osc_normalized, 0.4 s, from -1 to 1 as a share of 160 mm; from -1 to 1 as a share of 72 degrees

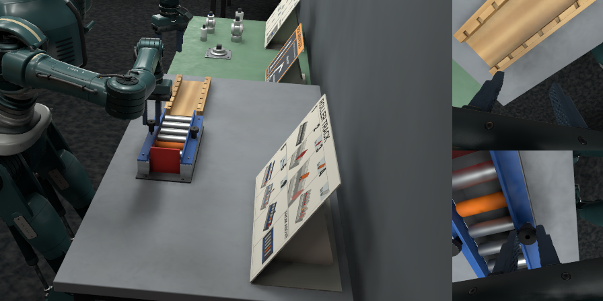R 344 -10 93, 0 0 -100, -100 0 0, 25. L 322 411 152, 0 0 -100, -76 -65 0, 66. Base. Camera 650 -1512 858, -5 87 -49, 99 9 5

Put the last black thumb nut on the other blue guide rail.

[0.000, 0.000, -0.021, 0.000, 0.000, 0.000, 0.74, 0.000, 0.000, 0.000, 0.000, 0.000, 0.000, -0.20, 0.000, 0.000, 0.000]
